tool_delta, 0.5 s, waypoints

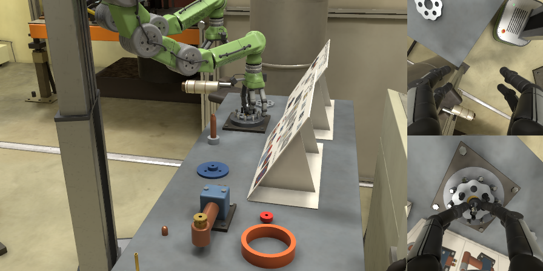R 170 640 1658, -1 100 2, -33 -2 94, 22, tips 18 -18 147, 18 20 147, -18 59 146, -18 -59 147. L 44 529 1963, 0 100 0, -94 0 -33, 90, tips 19 53 146, 18 -53 147, -18 -53 147, -18 54 146. Base. Camera 699, -1 41 91, 100 2 0

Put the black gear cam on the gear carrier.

R500500503500500500485t500502499i500496499m500500500r500500500 L500500500500500500501t500500500i500500500m500500500r500500500 B500500500
